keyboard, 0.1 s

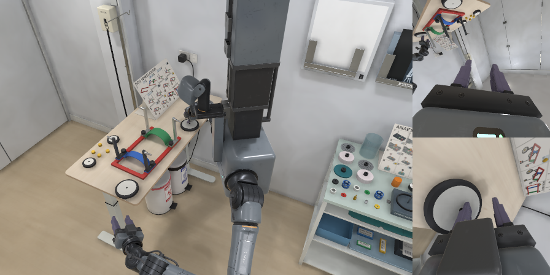R -139 1292 1688, -32 76 57, -37 -65 66, 50. L -334 1008 672, -50 16 85, -80 -45 -39, 44. Base. Camera 2228, 0 66 75, 100 1 0

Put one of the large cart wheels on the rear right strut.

R> d7 w5
